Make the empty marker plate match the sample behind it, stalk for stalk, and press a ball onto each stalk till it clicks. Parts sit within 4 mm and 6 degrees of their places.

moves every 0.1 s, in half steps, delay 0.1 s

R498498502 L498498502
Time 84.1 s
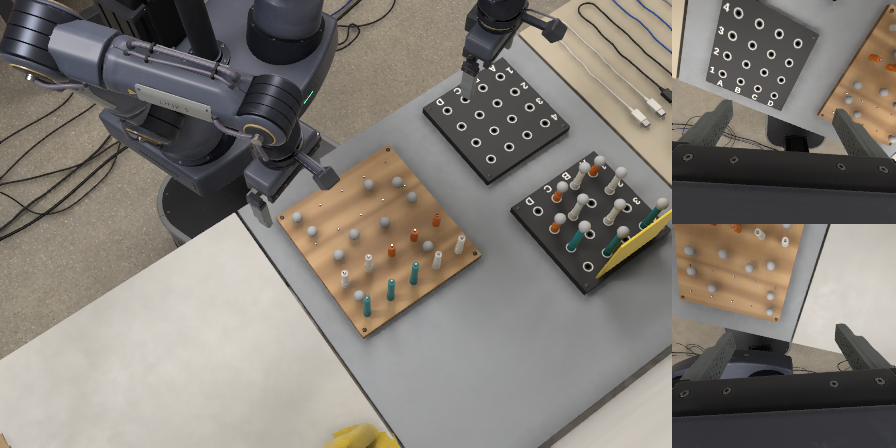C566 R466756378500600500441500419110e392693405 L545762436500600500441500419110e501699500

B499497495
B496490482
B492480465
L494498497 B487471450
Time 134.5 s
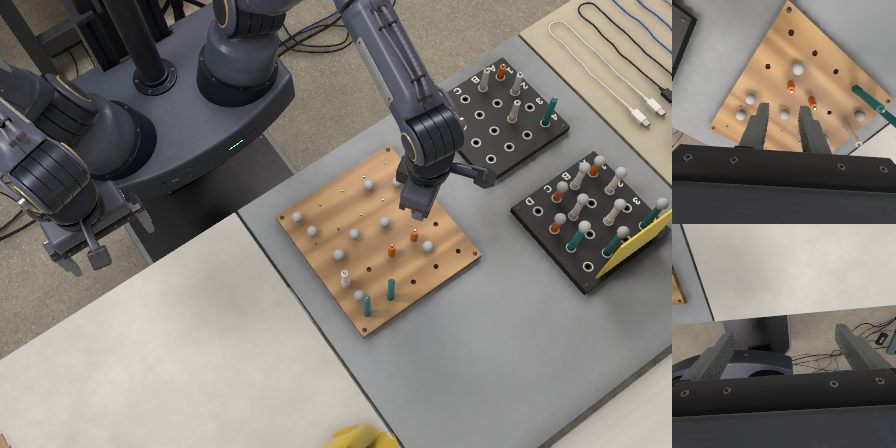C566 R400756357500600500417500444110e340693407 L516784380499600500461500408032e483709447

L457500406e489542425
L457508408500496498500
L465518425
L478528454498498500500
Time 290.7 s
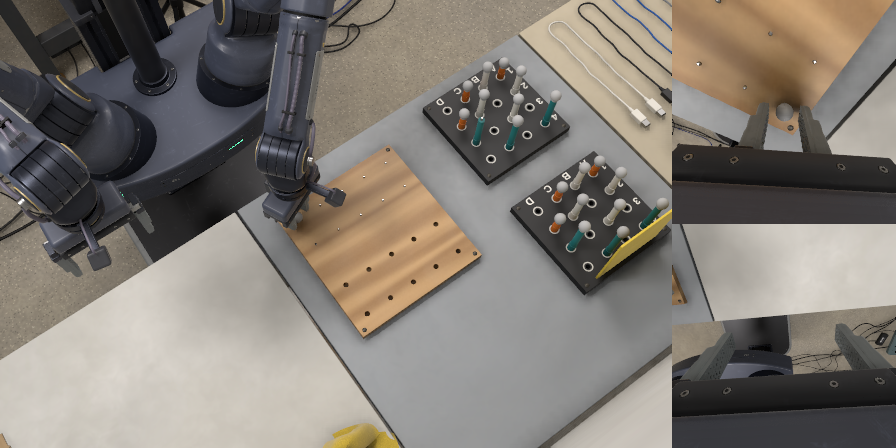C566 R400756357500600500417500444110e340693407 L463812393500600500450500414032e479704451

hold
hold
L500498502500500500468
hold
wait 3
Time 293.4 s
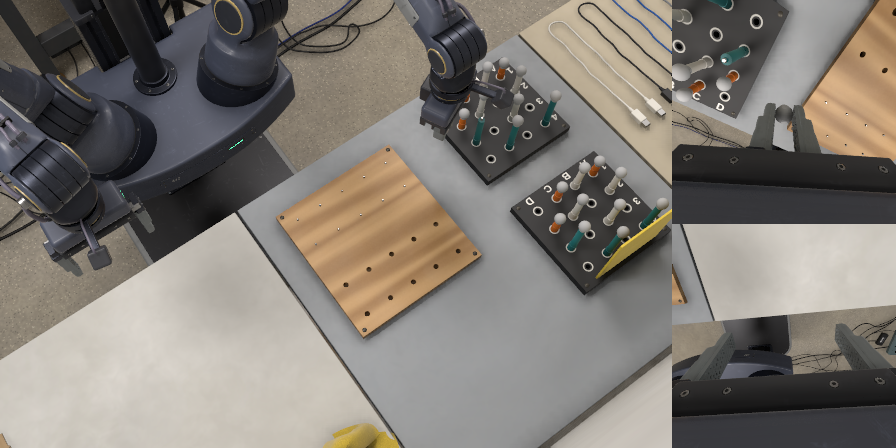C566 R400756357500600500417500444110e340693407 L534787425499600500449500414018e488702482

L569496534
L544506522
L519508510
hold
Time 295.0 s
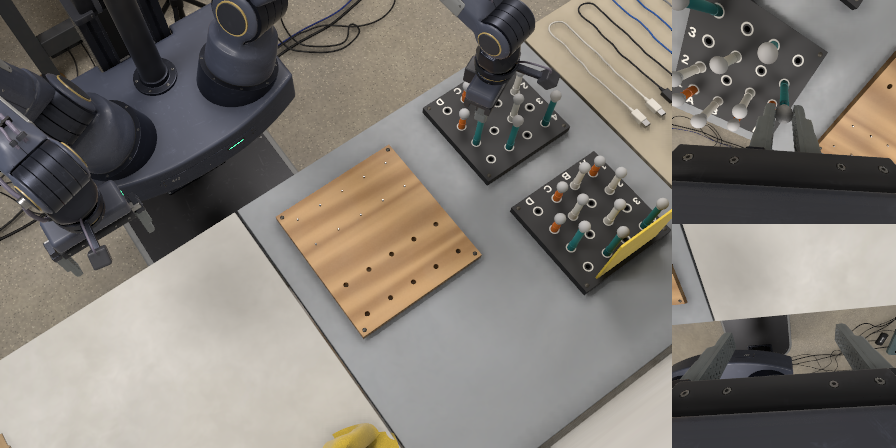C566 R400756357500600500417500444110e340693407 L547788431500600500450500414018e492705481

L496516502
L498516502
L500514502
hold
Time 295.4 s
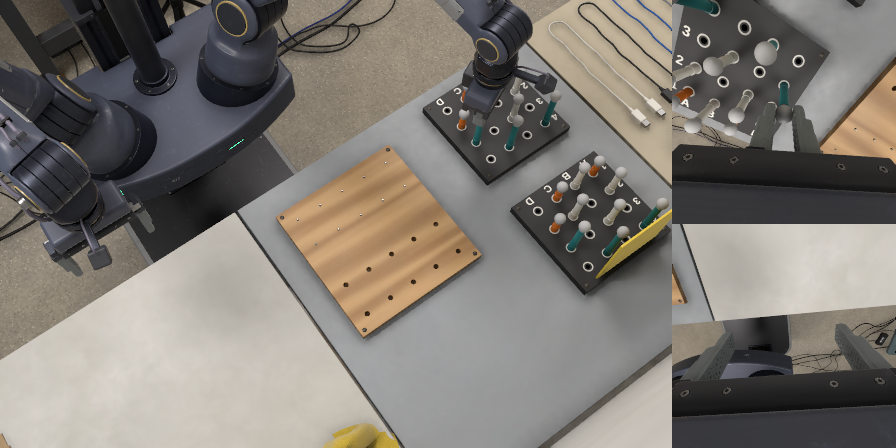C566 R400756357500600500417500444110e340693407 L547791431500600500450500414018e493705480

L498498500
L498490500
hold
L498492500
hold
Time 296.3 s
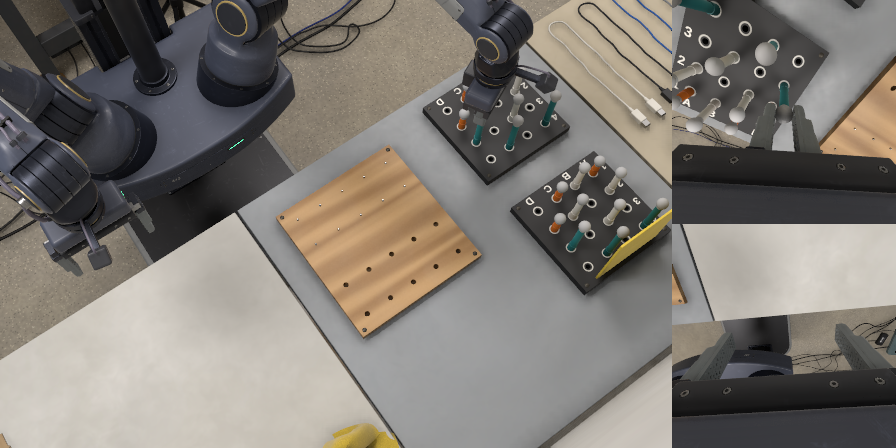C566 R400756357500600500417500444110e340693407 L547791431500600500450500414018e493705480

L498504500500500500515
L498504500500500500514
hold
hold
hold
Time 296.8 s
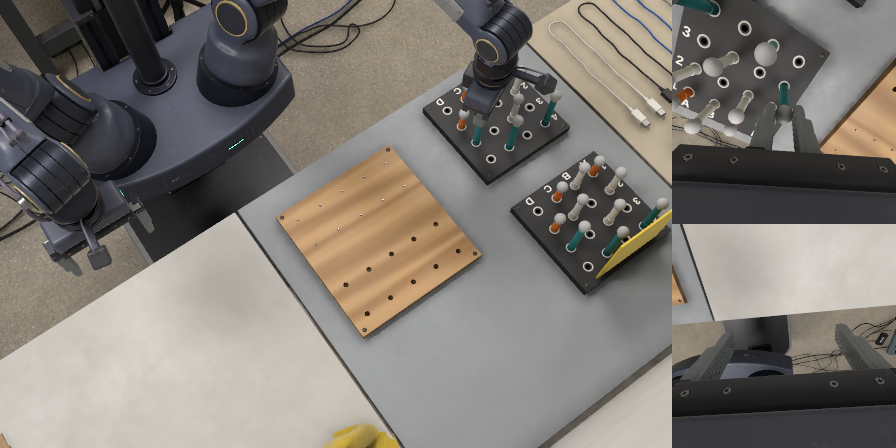C566 R400756357500600500417500444110e340693406 L547792431500600500450500414031e493705480

hold
L498494502
L498482502
L496464500
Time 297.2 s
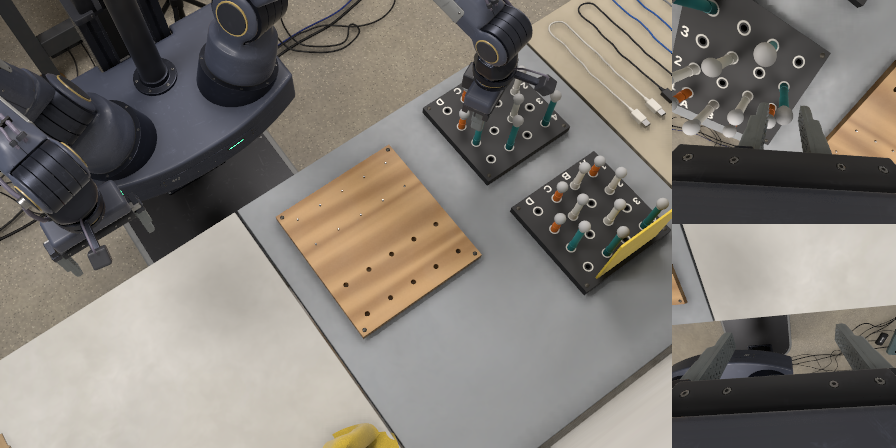C566 R400756357500600500417500444110e340693407 L547791431500600500450500414032e492705480

L484438501
L470420505500500500540
L444426507500500500540
L423442509500500500540
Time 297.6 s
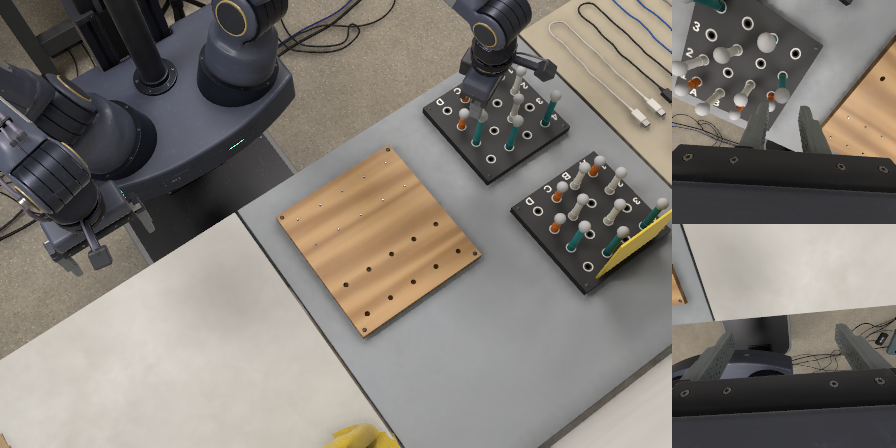C566 R400756357500600500417500444110e340693407 L543778432500600500450500414032e485700485

L409456513500500500540
L405466513500500502540
L405474511500500502540
L411478510500500500540
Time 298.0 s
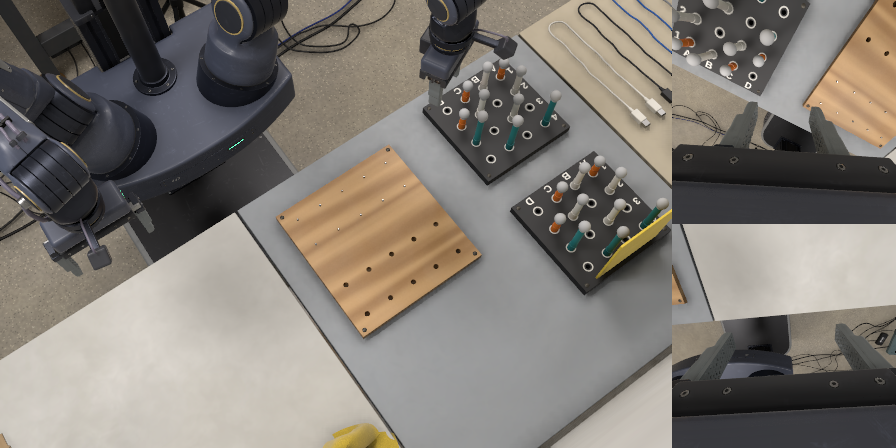C566 R400756357500600500417500444110e340693406 L523769434500600500450500414071e473695494

L429484511500500500532
L450488507
L476494504
hold
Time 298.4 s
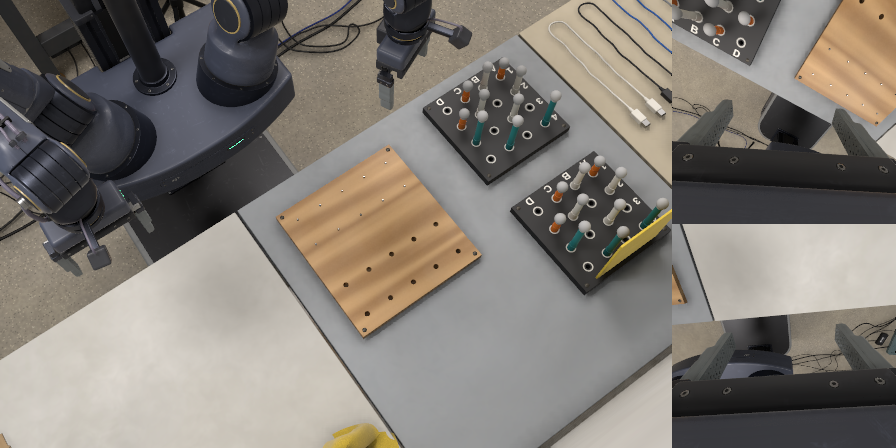C566 R400756357500600500417500444110e340693406 L510766436500600500450500414110e467694500

hold
hold
hold
hold
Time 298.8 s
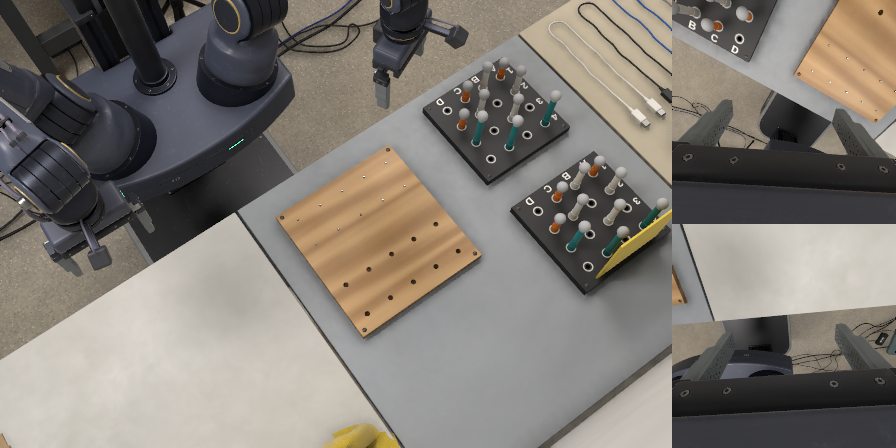C566 R400756357500600500417500444110e340693406 L510766436500600500450500414110e467694500

hold
hold
hold
hold
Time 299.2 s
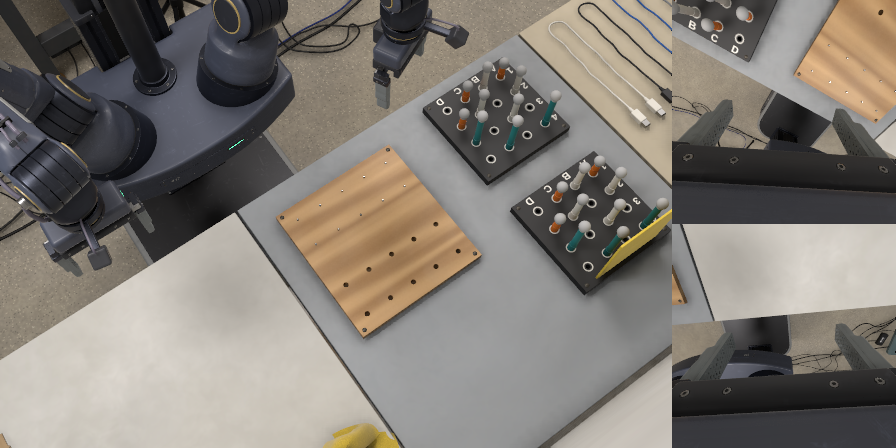C566 R400756357500600500417500444110e340693406 L510766436500600500450500414110e467694500

done
